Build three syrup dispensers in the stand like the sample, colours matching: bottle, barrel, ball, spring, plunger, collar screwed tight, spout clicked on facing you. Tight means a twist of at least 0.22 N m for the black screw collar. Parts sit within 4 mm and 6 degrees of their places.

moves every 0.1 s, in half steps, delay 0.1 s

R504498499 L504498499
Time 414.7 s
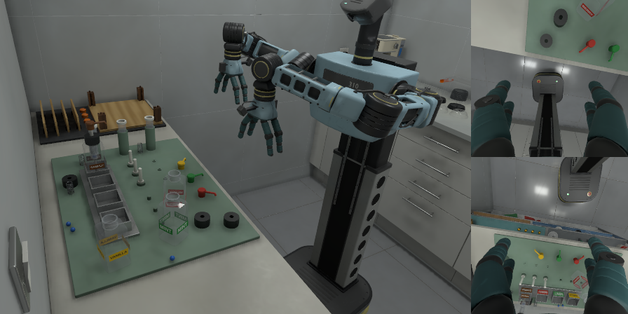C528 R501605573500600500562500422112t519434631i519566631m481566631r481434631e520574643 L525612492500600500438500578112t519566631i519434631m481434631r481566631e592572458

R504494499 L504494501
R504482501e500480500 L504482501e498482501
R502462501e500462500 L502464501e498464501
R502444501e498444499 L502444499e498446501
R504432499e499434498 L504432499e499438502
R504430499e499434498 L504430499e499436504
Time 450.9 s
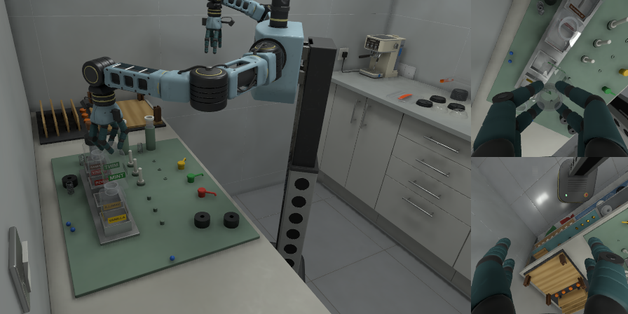C528 R479584669500600500486500401112t519434631i519566631m481566631r481434631e543553705 L412621485501600501551498586015t519516630i519484630m481484630r481516630e486564464

L481536490
L497524493
hold
hold
hold
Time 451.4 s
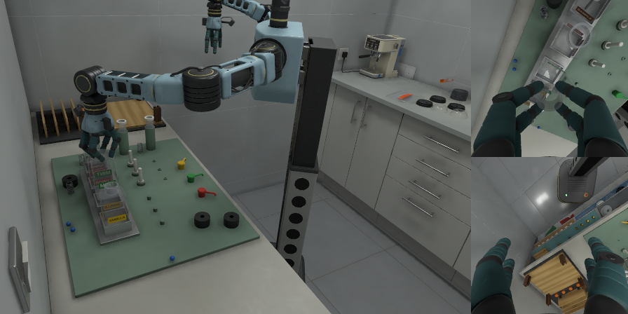C528 R479584669500600500486500401112t519434631i519566631m481566631r481434631e543553705 L410626484500600500553500585015t519516630i519484630m481484630r481516630e484566466

hold
hold
hold
L504498498
hold
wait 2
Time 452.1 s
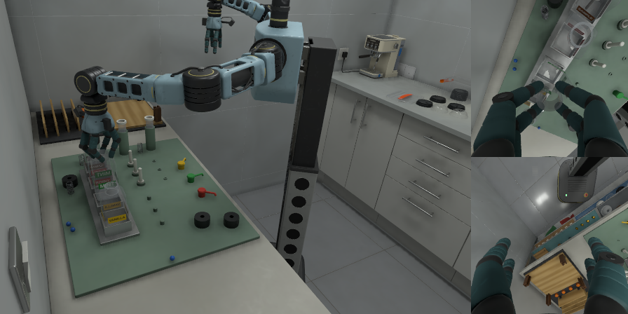C528 R479584669500600500486500401112t519434631i519566631m481566631r481434631e543553705 L410626484500600500553500585015t519516630i519484630m481484630r481516630e484566465

hold
L503502499500498500500
L504504501
L506508499
L504510501500498500500
L503512499
L503512499
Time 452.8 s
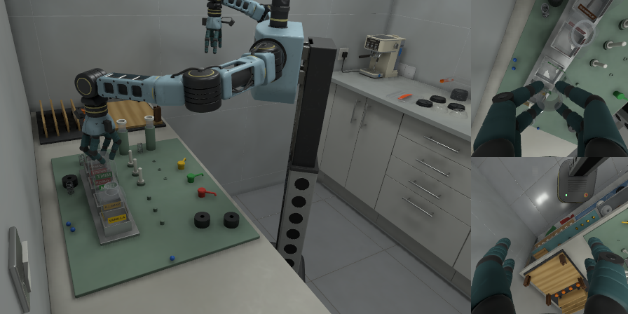C528 R479584669500600500486500401112t519434631i519566631m481566631r481434631e543553705 L410628484500600500552500585015t519516630i519484630m481484630r481516630e484566465

L502512501
L502512501
L502512501
L503512499
L503512499
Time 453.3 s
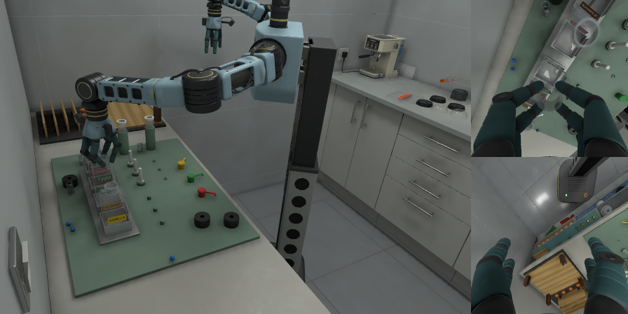C528 R479584669500600500486500401112t519434631i519566631m481566631r481434631e543553705 L410631484500600500552500586015t519516630i519484630m481484630r481516630e484567466

L503512499
L502512501
L502512501
L502512501
L503512499
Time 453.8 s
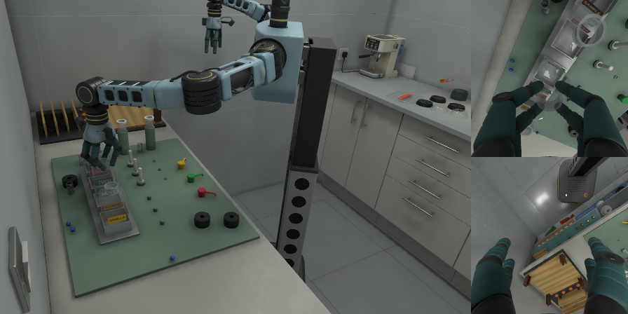C528 R479584669500600500486500401112t519434631i519566631m481566631r481434631e543553705 L410633484500600500552500586015t519516630i519484630m481484630r481516630e484568466

L504512501
L504512501
L502512501
L502512501
L502512501
